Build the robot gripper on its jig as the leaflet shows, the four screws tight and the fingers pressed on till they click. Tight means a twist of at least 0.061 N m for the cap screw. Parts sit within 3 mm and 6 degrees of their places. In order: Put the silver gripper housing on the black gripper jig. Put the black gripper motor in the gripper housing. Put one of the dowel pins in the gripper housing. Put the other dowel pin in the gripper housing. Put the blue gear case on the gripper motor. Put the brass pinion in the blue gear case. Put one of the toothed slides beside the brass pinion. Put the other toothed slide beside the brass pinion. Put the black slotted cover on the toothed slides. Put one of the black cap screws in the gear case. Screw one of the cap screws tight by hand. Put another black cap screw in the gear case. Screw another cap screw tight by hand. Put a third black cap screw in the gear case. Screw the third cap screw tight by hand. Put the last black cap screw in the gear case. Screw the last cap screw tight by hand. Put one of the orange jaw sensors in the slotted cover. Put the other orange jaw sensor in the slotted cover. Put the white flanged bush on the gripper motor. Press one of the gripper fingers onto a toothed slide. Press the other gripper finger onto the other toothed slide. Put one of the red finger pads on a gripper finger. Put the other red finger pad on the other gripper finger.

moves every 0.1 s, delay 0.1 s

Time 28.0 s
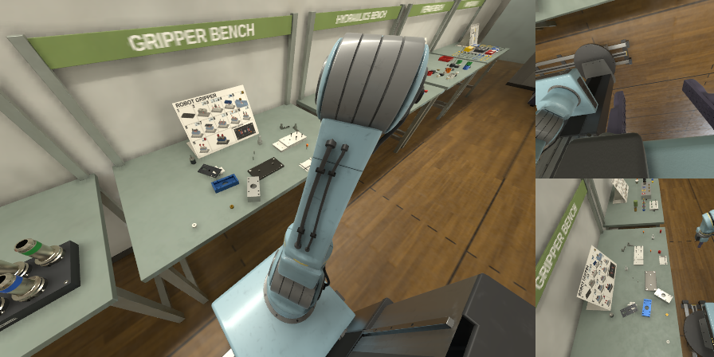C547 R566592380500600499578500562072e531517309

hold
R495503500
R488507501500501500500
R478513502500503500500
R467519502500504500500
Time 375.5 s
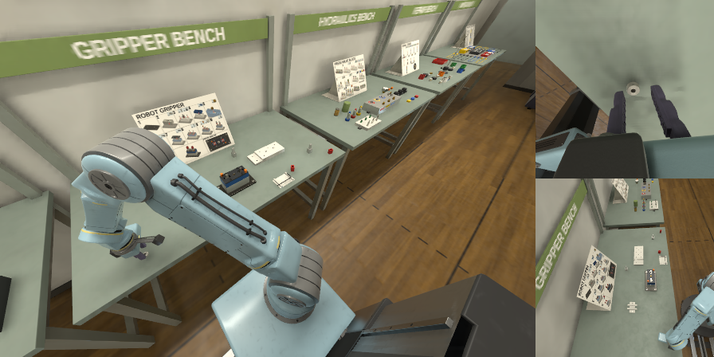C547 R393659310501600500460501592033e448546306

R500507501
R499504502
hold
hold
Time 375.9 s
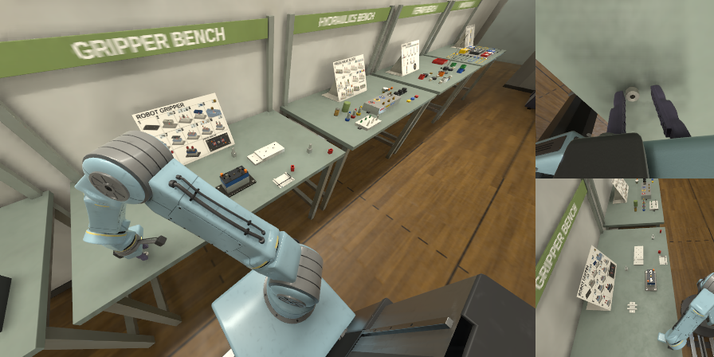C547 R393662310501600500460501592033e446548307

R500500500500500501467
hold
hold
hold
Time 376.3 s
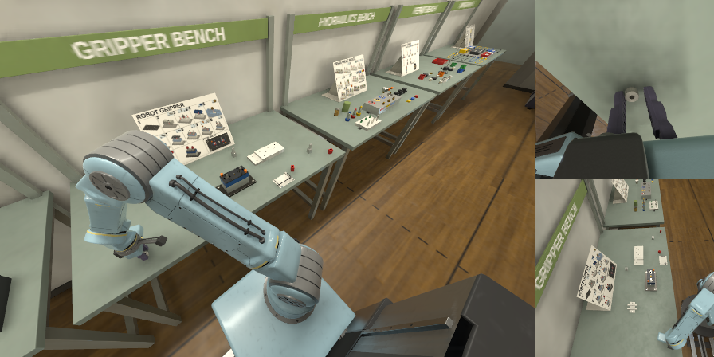C547 R393662310500600499460501592019e446548307

hold
hold
hold
hold
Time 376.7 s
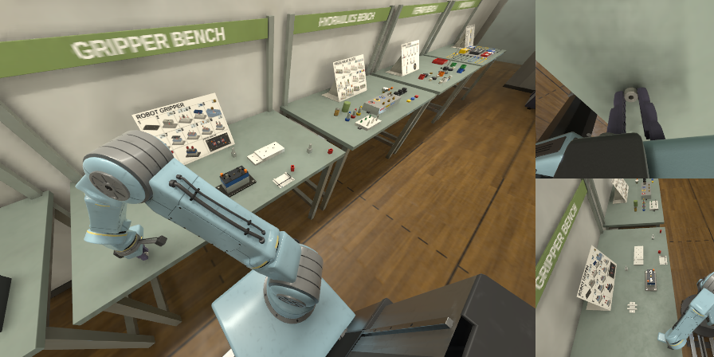C547 R393662310500600499460501592016e446548307

R500491500
R500481501
R502468503
R506458506
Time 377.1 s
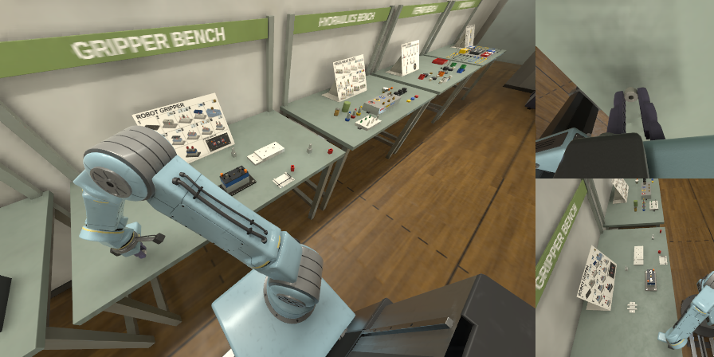C547 R393657310500600500460500592016e449546307

R513452514500500499500
R519454522
R526463532
R532474538
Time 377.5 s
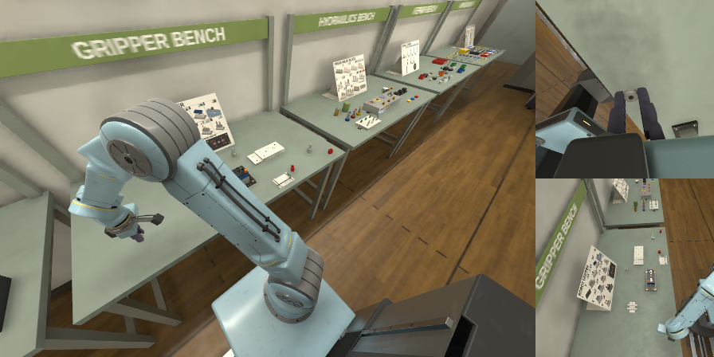C547 R399637318500600500460500592016e461535307

R536486543
R537495544
R538499545
R538500545
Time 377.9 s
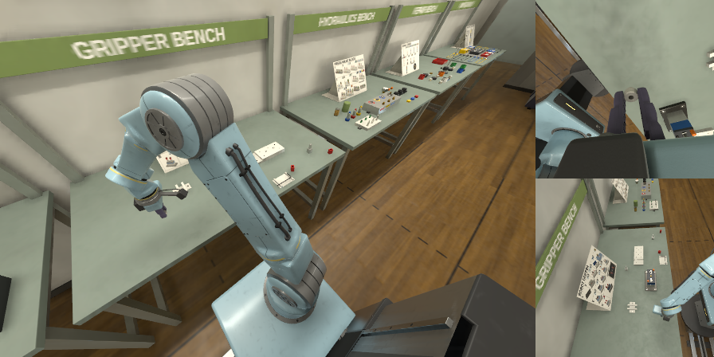C547 R415631337501600499460501592016e474529313

R538500545
R537500545
R538500545
R538500545
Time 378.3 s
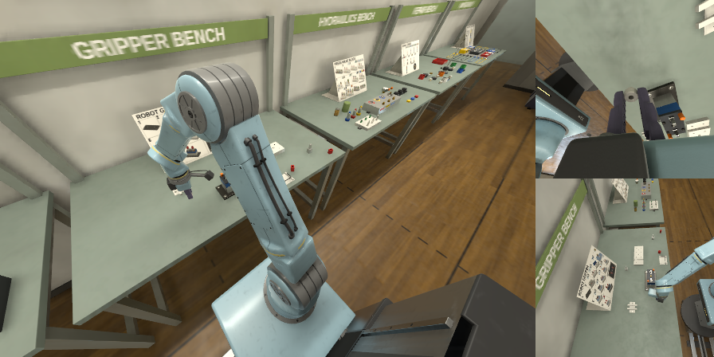C547 R432631357501600499460501592016e483527320

R538500545
R538501545
R537502544
R537504543e512506519
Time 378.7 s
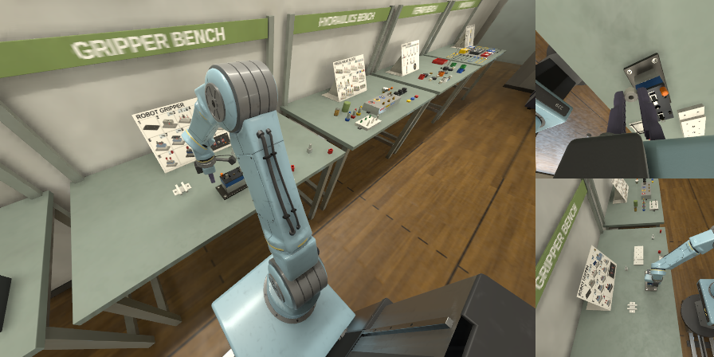C547 R449631376501600499460501592016e491528328

R534508540e509508520
R529512535
R519515523
R510515512
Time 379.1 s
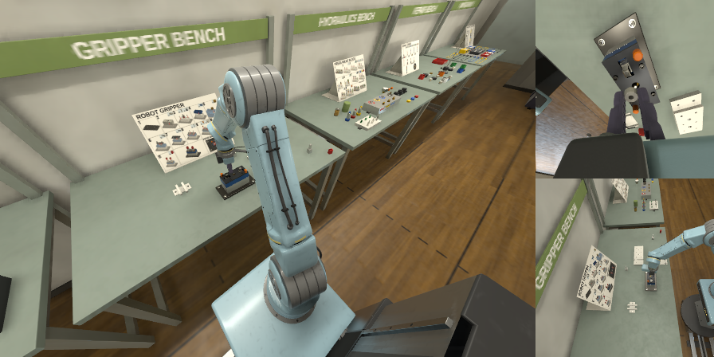C547 R463636392501600499460501592016e496532337

R504509505
hold
hold
hold
hold
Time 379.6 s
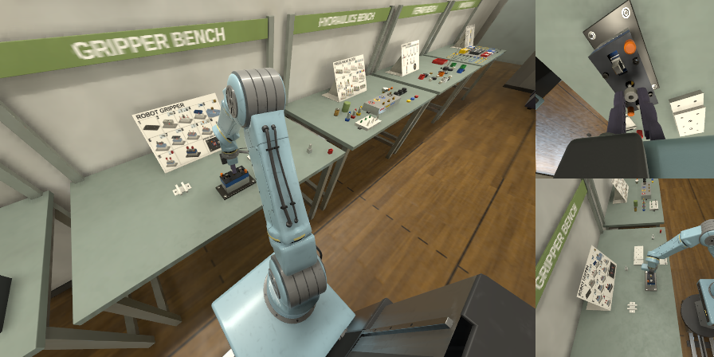C547 R464639395501600499460501592016e496534341

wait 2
R500501500
R500502500
R500503499
R500503499
R500503500
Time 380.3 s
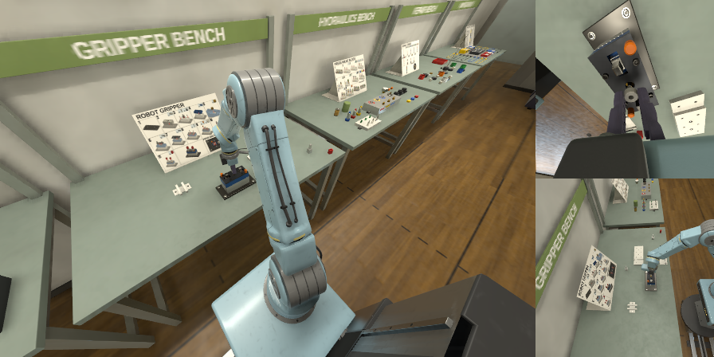C547 R464640394501600499460501592016e496534341

R500503500
R500503500
R500503500
R500504500
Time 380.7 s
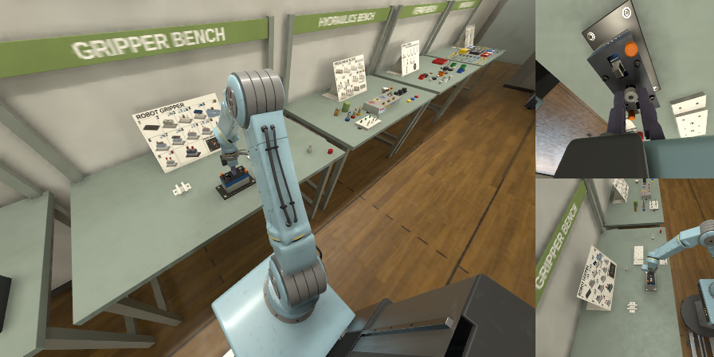C547 R464641394501600499460501592016e496535342

R500504500
R500504500
R500503500
R500502500
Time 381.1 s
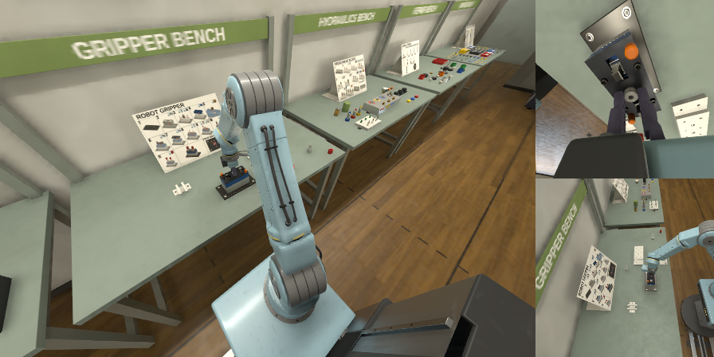C547 R464643394501600499460501592016e495535343

R500502500
R500502500
hold
hold
R500501500500500500514
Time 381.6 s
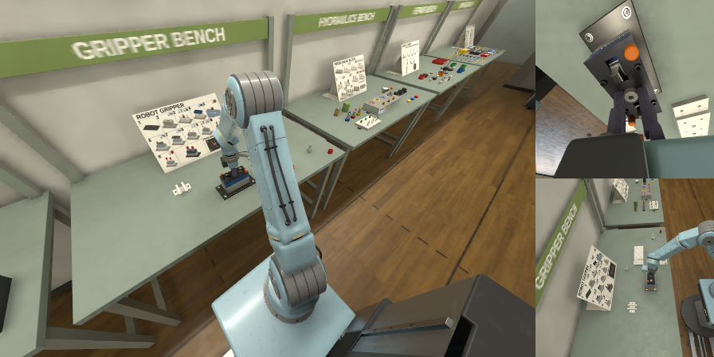C547 R464643394501600499460501592016e495536343

R500501500500500500508
hold
hold
hold
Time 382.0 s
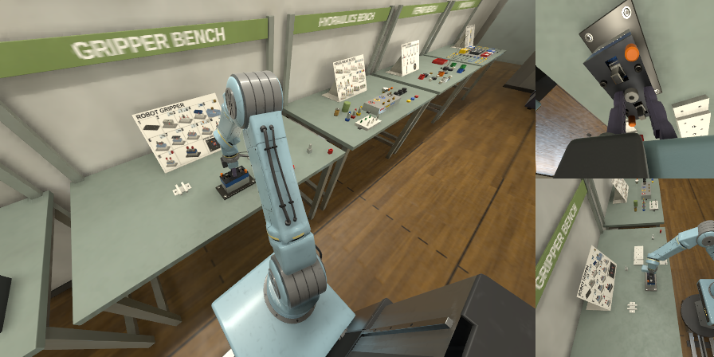C547 R464643394501600499460501592025e495536343

hold
R500499499
R501498499
R501492500
R504485502500500500503
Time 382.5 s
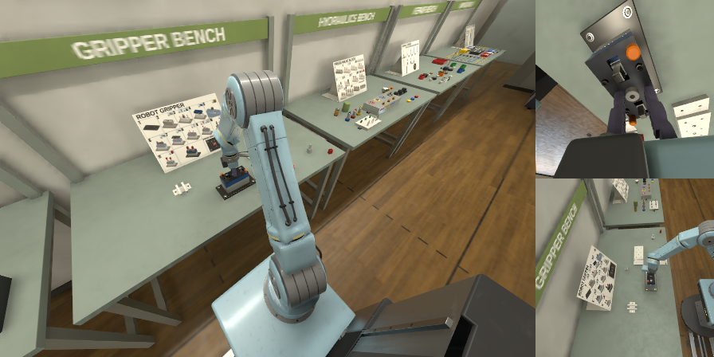C547 R465643394501600499460501592025e495535343

R515483510501500500503
R529486519501499499503
R541491528501498497496
R548495533502498497500
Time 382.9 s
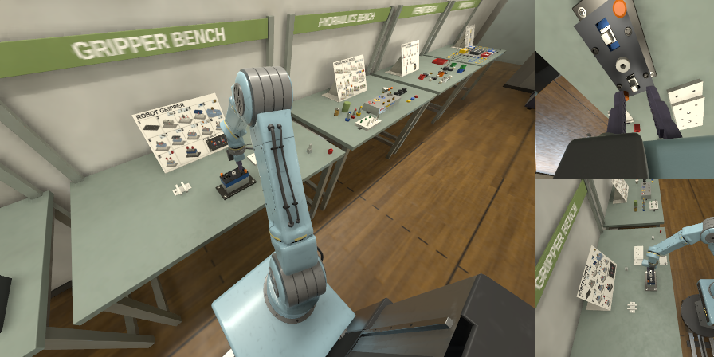C547 R473636400502600500459500591028e500533341

R552498535502498496500
R552499534503497496500
R552500534503497496500
R554500535503497495500
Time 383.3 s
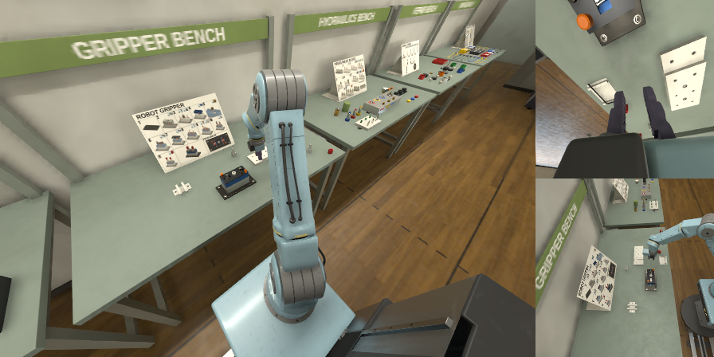C547 R496635415507600504456499590024e508536347

R552501535503497495500
R552500535503497495500
R552500535503497495500
R552500535503497494500
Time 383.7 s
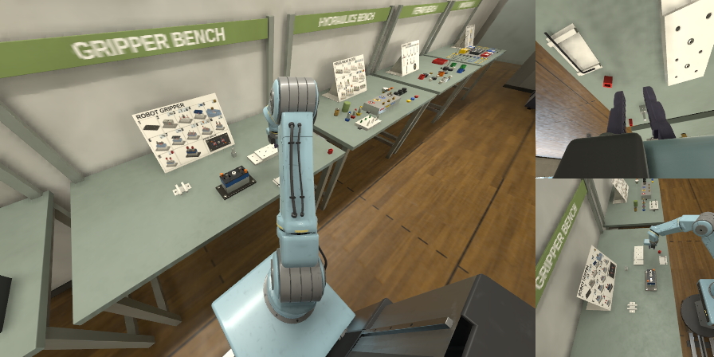C547 R519635430514599508452499588024e516542354

R553500535503497495500
R552501535503497495500
R552503534503497495500
R550507534502497496500
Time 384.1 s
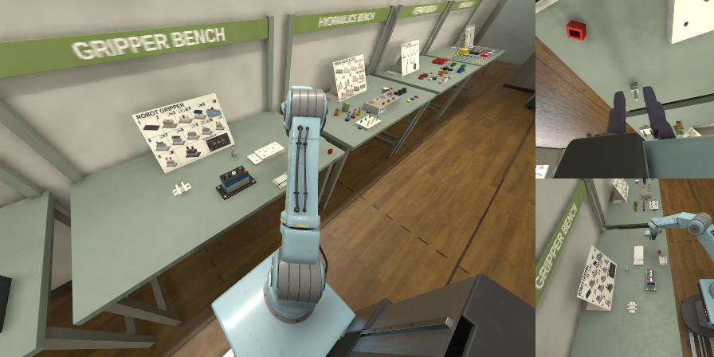C547 R542636446521597513448500585024e525551363

R546516530502498497500
R538523525502499497500
R523524516
R510521508501499499500
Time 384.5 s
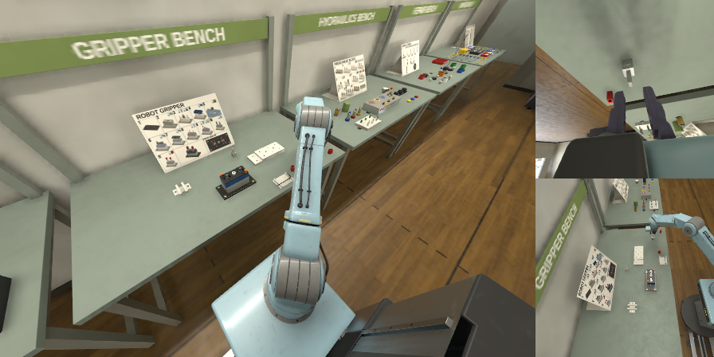C547 R561643457525596515446501584024e535565372

R501512503
hold
hold
hold
R500500500
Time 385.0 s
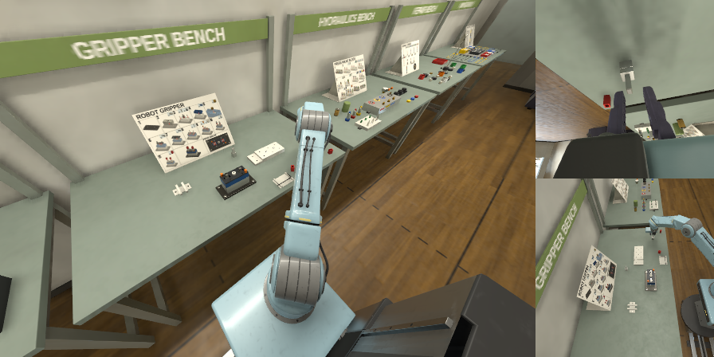C547 R562648459525595516445500583024e536570374

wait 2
R501504500
R503509501500501499500
R505515502
R505518503
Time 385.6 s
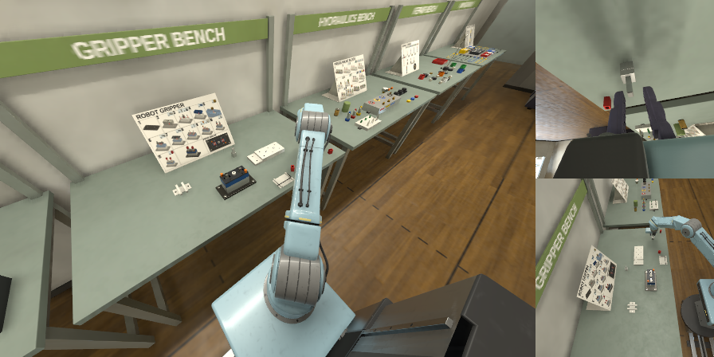C547 R563650459526595516446501584024e536571375

R504516503
R503512502
R501506502
R500503502
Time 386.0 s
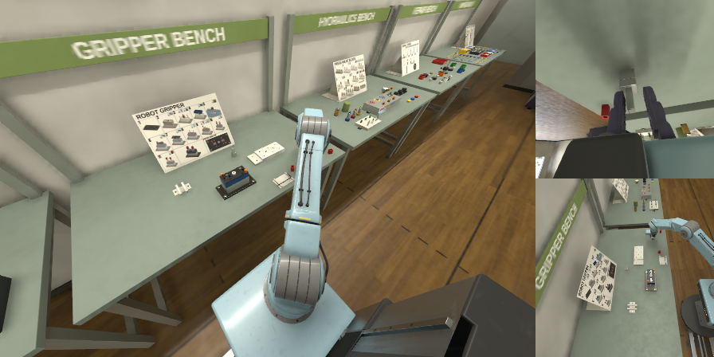C547 R564657460526595516446501584024e537576377

hold
hold
R500500500500500500476
hold
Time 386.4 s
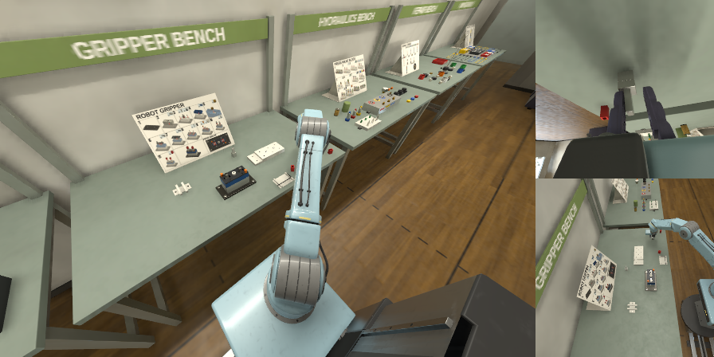C547 R564657460526595516446501584024e537577377

hold
hold
hold
hold
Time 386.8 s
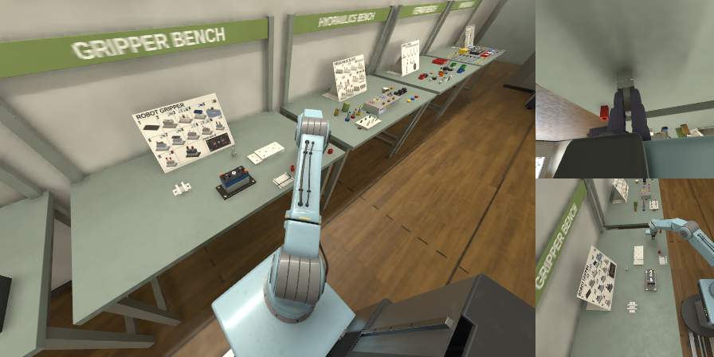C547 R564657460526595516446501584007e537577377

hold
hold
R498492499500501500500
R494483496500503500500
R481477488500507500500
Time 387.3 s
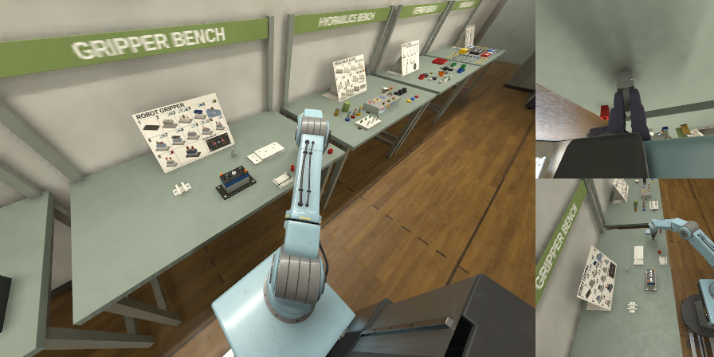C547 R564656460526595516446501584006e537576377

R468475480500511500500
R458477474500516500500
R453481470499520500500
R451485468499522500500
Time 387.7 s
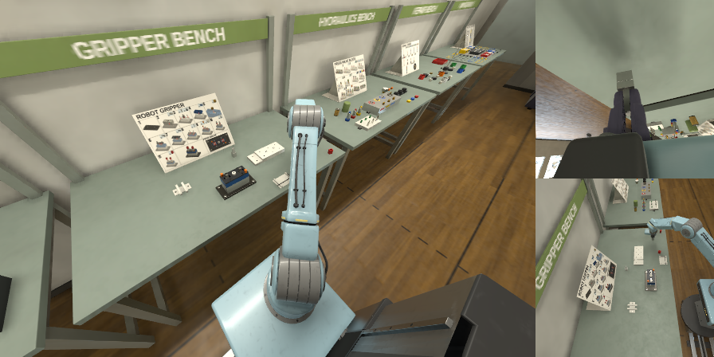C547 R552646453529595512460500592006e527563372

R450486468499524500500
R450487467500526500500e459482484
R448487467500528500500
R448487467499528500500
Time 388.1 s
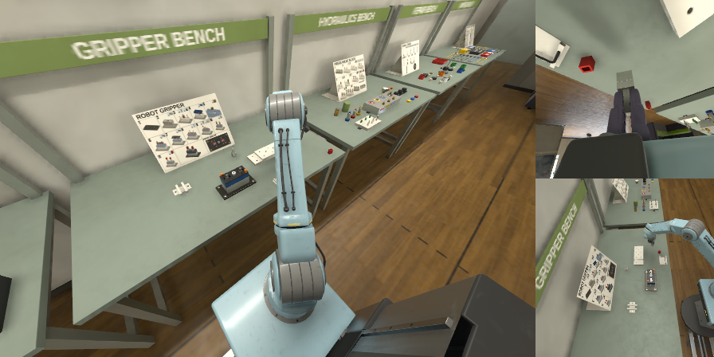C547 R530639439531595501495500600006e511553365

R449487467499528500500
R449487468499528499500
R449487468499527500500
R449488468499525500500
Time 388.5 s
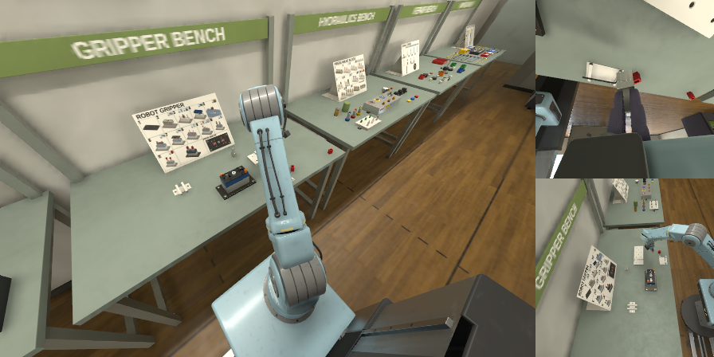C547 R508633425530595489537500593006e497548357

R448488468500524500500
R447488468500522500500
R450490469499519500500
R456495473499515500500
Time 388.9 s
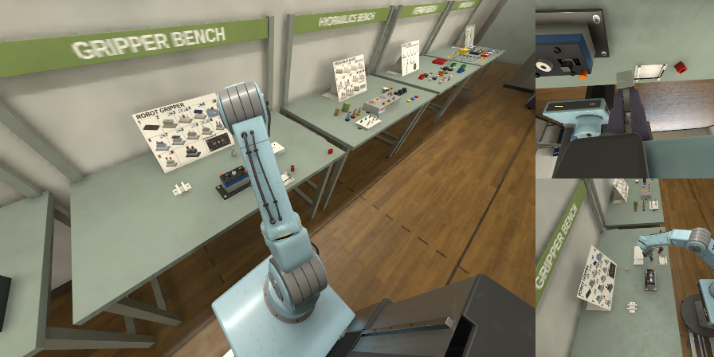C547 R486628411524595479567499574006e487543348

R464500478500511500500
R478506487500506500500
R490510494
R497509498
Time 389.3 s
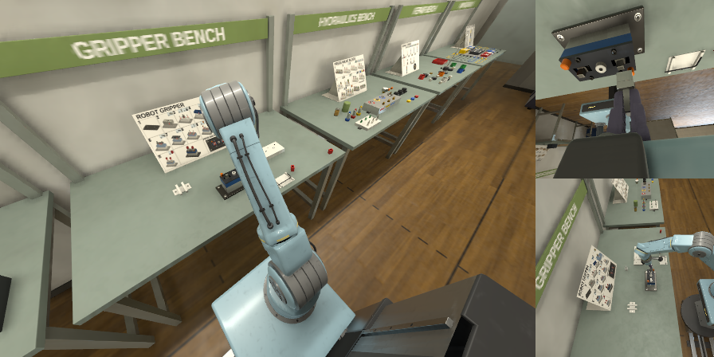C547 R471628401521595476578499562006e481542343

hold
hold
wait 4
R500501500
R499503501
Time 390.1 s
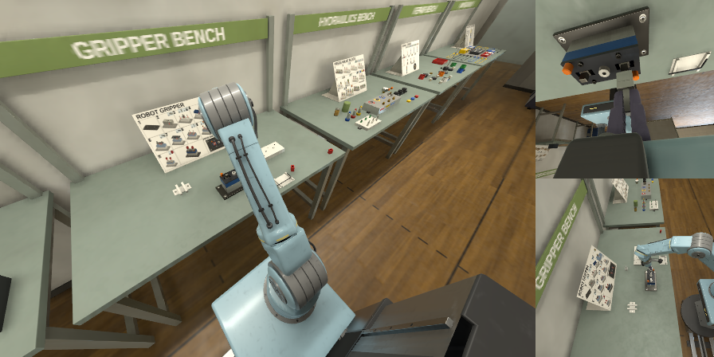C547 R470630401520595475579499562006e480542343

R499504501
R500503500
R501503500
R500503500
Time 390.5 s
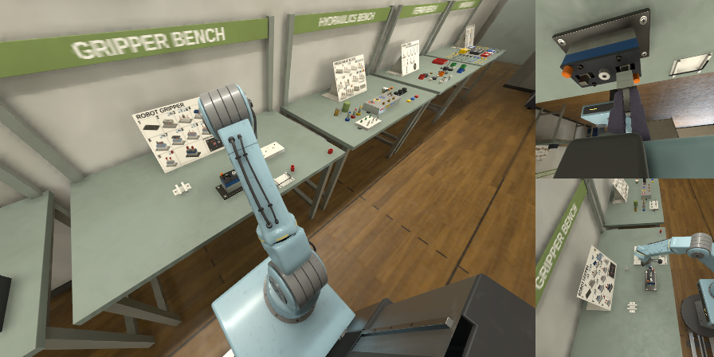C547 R470631401520595475579499562006e480543344

R500503500
R500504500
R500505500
R500504500
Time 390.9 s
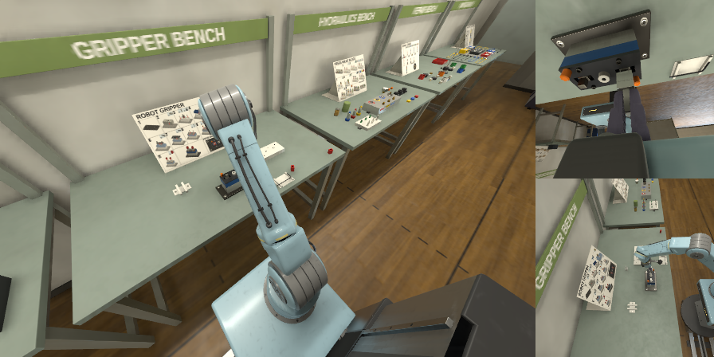C547 R470633401520595475578499562006e479544345

R500503500
R501504501
R501504501
R500504500
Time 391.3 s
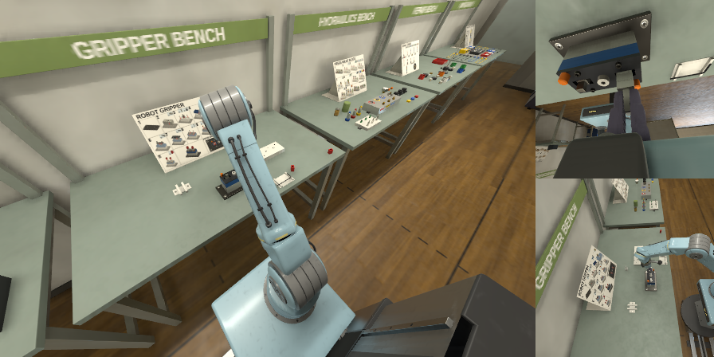C547 R470635401520595475579499562006e479544345

R500504500
R500504500
R500504500
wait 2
R500502500
R500501500500500500514
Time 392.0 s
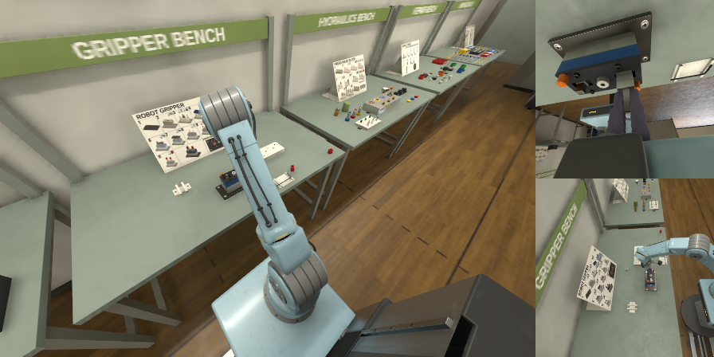C547 R470636401520595475579499562006e479545346

R500500500500500500508
hold
hold
hold
hold
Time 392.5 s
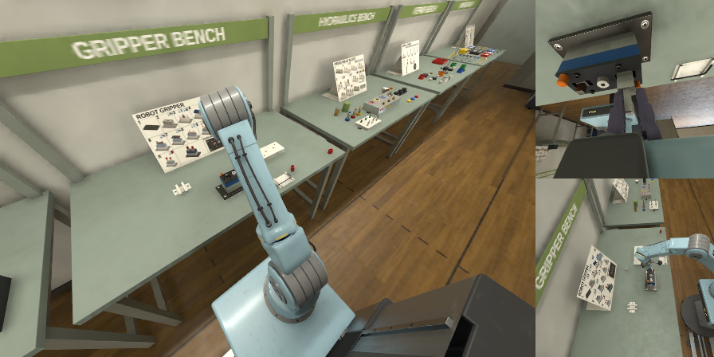C547 R470636401520595475579499562015e479545346

R499500500
R498498500
R498490501
R497482503
R496480507
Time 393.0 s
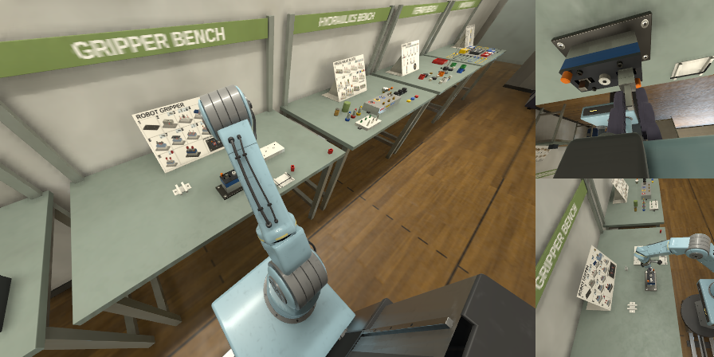C547 R469633401520595475579499562015e479544345

R495483512501500501515
R491492525503500503500
R487502539505500505500
R483512551509500507500
